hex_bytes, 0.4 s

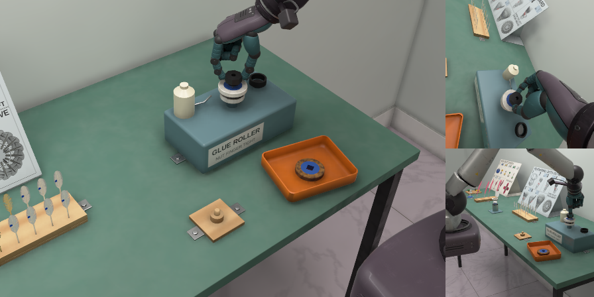R 45 643 938, 0 100 -1, -100 0 8, 16, tips 13 25 125, 18 67 126, 7 45 70, -10 42 61, -22 41 55. Camera 791, 3 66 75, 100 -4 0

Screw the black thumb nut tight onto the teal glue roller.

8018018008008007FFC737E76FF8337D78F3833800800800800800800800800800
